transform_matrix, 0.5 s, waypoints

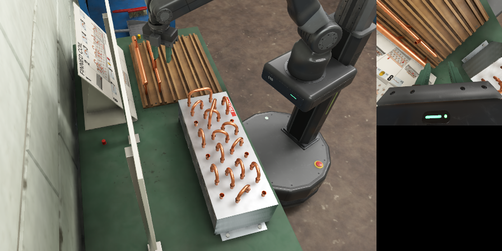R 580 -254 184, -1 0 -100, -49 87 1, 40. Base. Camera 1034 532 926, -37 -50 -78, -81 58 1
matrix: -0.874 -0.487 -0.014 0.580 -0.487 0.874 0.005 -0.254 0.009 0.011 -1.000 0.184; gripper: 0.040
base: 0.000 0.000 0.000

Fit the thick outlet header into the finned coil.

matrix: -0.432 -0.902 -0.006 0.594 -0.902 0.432 0.000 -0.397 0.002 0.006 -1.000 0.138
